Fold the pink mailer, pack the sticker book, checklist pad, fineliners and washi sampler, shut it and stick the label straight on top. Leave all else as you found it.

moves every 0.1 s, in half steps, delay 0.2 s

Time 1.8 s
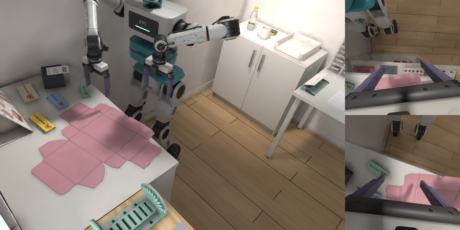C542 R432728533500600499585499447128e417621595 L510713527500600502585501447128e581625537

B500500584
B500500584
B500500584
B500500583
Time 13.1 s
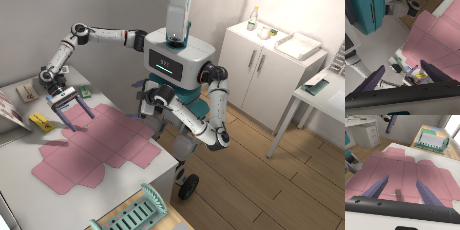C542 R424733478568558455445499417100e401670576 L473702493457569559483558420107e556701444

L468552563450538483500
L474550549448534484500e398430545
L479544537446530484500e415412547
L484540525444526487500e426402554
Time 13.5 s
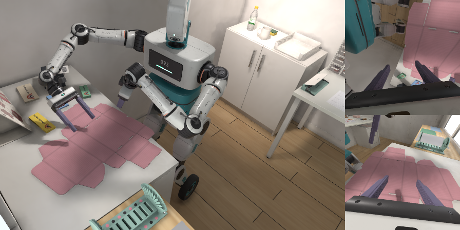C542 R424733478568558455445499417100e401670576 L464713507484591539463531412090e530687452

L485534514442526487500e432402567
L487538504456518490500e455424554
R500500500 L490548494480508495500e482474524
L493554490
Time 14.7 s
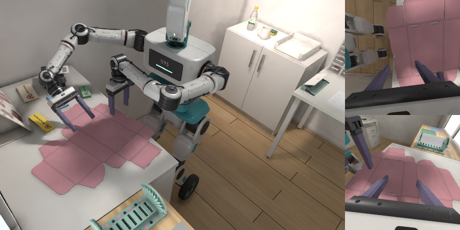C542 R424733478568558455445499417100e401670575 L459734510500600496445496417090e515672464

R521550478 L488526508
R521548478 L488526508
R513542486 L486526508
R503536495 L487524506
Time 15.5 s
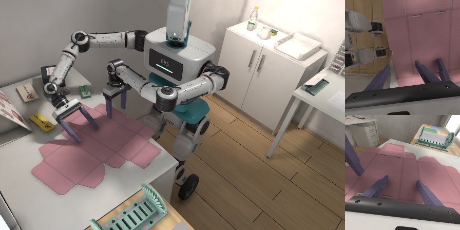C542 R428745473568557454445499417100e402677569 L455742512500600496445496417090e512677467

hold
hold
hold
L497500497
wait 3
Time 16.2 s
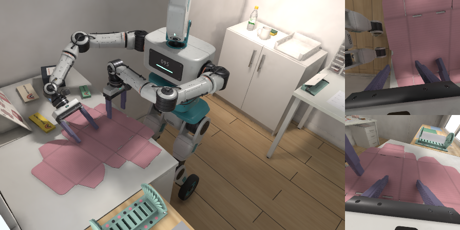C542 R428745473569556454445499417100e402678569 L454742512500600496445496417090e512677467

R499528504 L499512498
R497536505 L498524499
R497544505 L497526497
R498550507 L496520495
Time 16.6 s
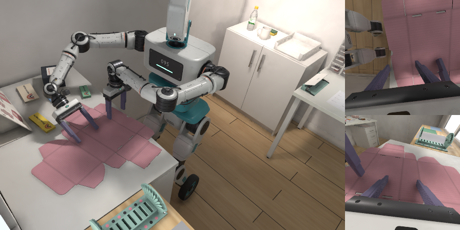C542 R428745472569556454445499417100e402678569 L455744512500600495445496417090e512678467

R498552507 L492512488
L489506482502498499500
L483504478500498500500
L483504476
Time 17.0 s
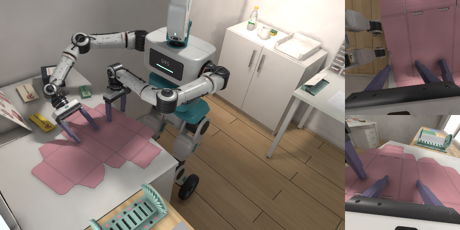C542 R429745472570554453445499417100e402679568 L454747511500600496445497416090e513680467

L486496479
L486490479
R496552509 L486482479
L486476479497498503507e503476497
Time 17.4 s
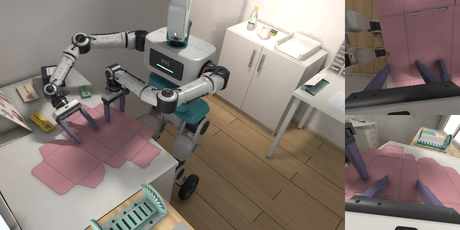C542 R429745472570554453444499417100e402680568 L453746510501600498445498417093e513680467

L483474478
L483474476
L482472472
L483476476493498504500
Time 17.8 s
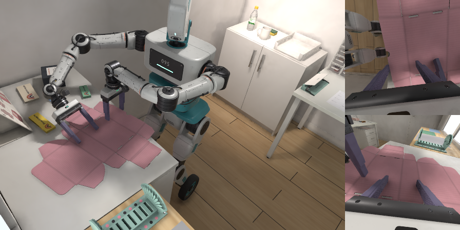C542 R429745472570554453444499417100e402680568 L453740509501600498445499417093e513676467

R496548509 L500496500484498511500
R496542509 L521516529477500515500
R496536509 L522528533477500515500
R498532509 L506530513479500514500
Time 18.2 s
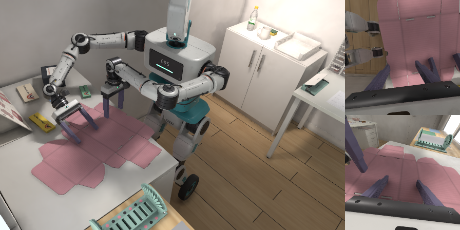C542 R428745472570554453445499417100e402679569 L454739510494599488446487417090e512673467

R498532507 L490522488488500508500
L482508474
L482492474
L483480478
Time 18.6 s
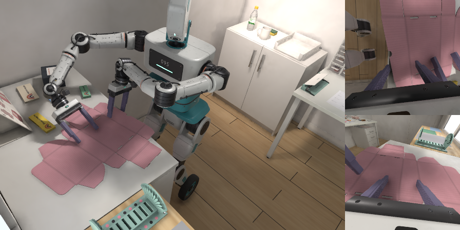C542 R428745472569555454445499417100e402679569 L453743510488597478447475419091e511673469

L481468470
L480460466
L477458461
L471462454e509472495
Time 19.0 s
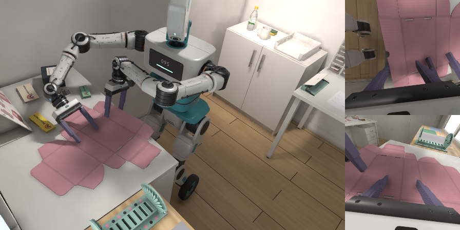C542 R428745473569556454445499417100e402679569 L451737507489597480446477419092e512670468

L466470445
L463482444
L463494442
L463506442
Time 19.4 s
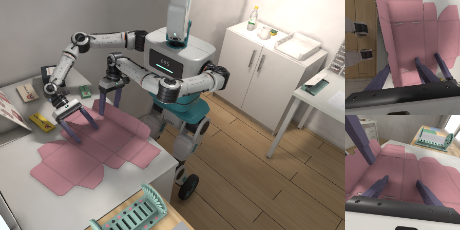C542 R428745473569556454445499417100e402679569 L446730498489597479447476419091e513667467

R497532505504500505500 L463520442
L466532447
L475534461
L482530474
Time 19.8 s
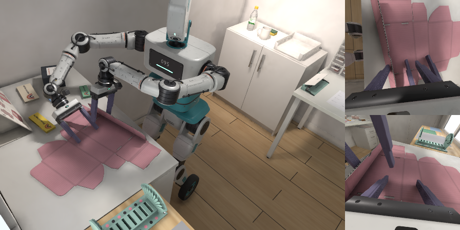C542 R428745473569555453444499417100e402679569 L439732487489597479447476419091e513669467

L487526483
L489526482
L489526484
hold
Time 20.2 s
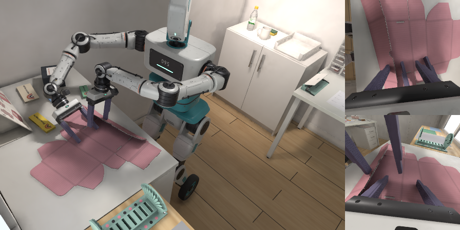C542 R429745473569556453444499417100e402679569 L437735485489597480447477419091e512672467

hold
hold
hold
hold
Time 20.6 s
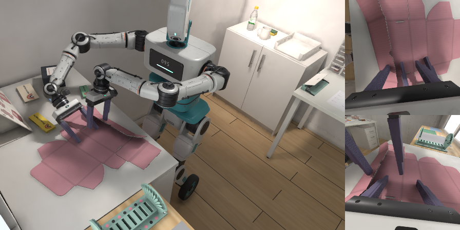C542 R429745473569555453444499417100e402679569 L437736484489597480446478419091e512672467

hold
hold
hold
hold
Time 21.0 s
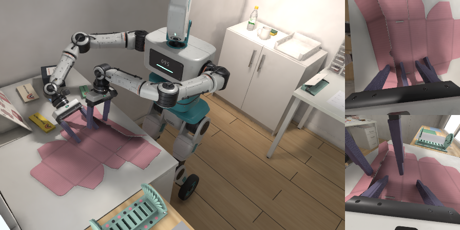C542 R429745473569555453444499417100e402679569 L437736484489597480447477419091e512672467

L488524480
L484532473
L484530473
L485528475
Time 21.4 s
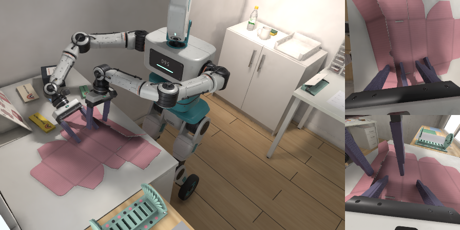C542 R429745473569556453444499417100e402679569 L436737483490598481446479419092e512673468

hold
hold
hold
hold
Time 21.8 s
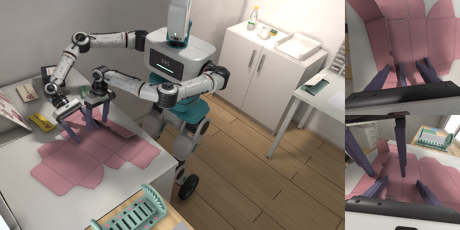C542 R429745473569556454444499417100e402679569 L436738483491598482446480418092e512674468

hold
hold
hold
L491518484493498504500
